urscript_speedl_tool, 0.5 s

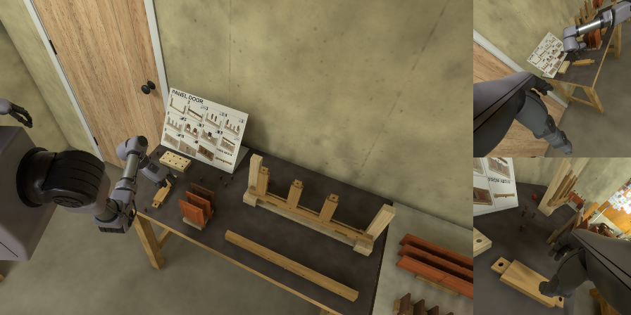R -285 1060 793, 8 100 0, 94 -7 -34, 54, tips 15 12 124, 24 81 125, 5 81 126, -11 40 66, -27 38 59. L -799 767 813, -1 100 0, -88 -1 -47, 96, tips 15 12 123, 26 -105 124, 5 -106 125, -16 -106 122, -40 -102 103. Base. Camera 1141, 2 74 67, 100 -2 0

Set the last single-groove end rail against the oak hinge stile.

speedl(in_tool([-0.018, -0.027, 0.030, 0.11, -0.04, -0.02]), a=5) # right
rq_move(113) # right
set_thumb([0.000, 0.000, 0.000]) # right
set_index([0.000, 0.000, 0.000]) # right
set_middle([0.000, 0.000, 0.000]) # right
set_ring([0.000, 0.000, 0.000]) # right
set_little([0.000, 0.000, 0.000]) # right
speedl(in_tool([0.000, 0.000, 0.000, 0.00, 0.00, 0.00]), a=5) # left
rq_move(0) # left
set_thumb([0.000, 0.000, 0.000]) # left
set_index([0.000, 0.000, 0.000]) # left
set_middle([0.000, 0.000, 0.000]) # left
set_ring([0.000, 0.000, 0.000]) # left
set_little([0.000, 0.000, 0.000]) # left
set_base([0.000, 0.000, 0.000])
